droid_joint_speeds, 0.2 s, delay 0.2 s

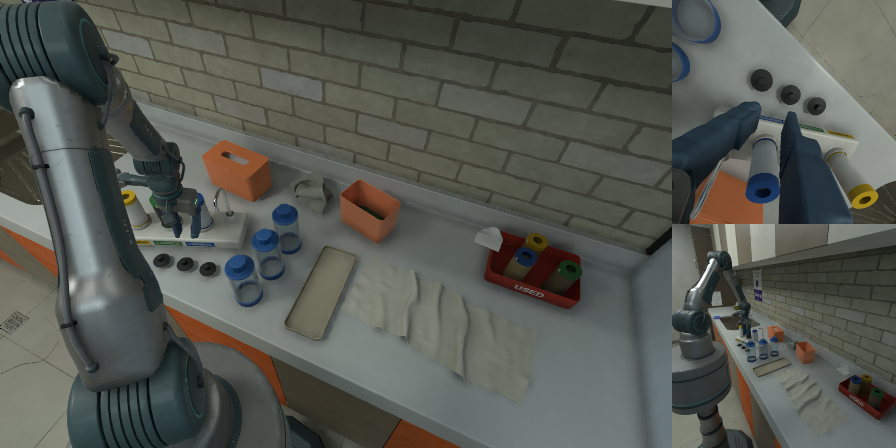R joints -48 37 114 15 27 5, 346 397 165, -6 11 -99, -49 86 13, 29. Torso joints 391. Base. Camera 49 -263 901, 56 34 -76, 53 -85 1

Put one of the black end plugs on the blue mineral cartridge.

[0.07, 0.35, -0.01, 0.60, -0.24, -0.69, 0.68, 0.000, 0.000, 0.000, 0.00]
